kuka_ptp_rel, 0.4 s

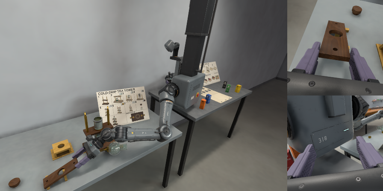R joints 53 71 -59 130 -30 78 -119, 227 -136 225, -71 70 10, 70 71 4, 81. L joints -47 41 81 83 -29 -40 -112, 91 972 76, 17 87 -47, 98 -20 0, 58. Torso joints 148. Base. Camera -538 1163 757, 60 -67 -42, -73 -68 5

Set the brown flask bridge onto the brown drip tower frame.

L: PTP_REL {A1 -0.82, A2 0.05, A3 -0.50, A4 0.48, A5 4.04, A6 1.08, A7 -1.45}
L: GRIP(57.2)
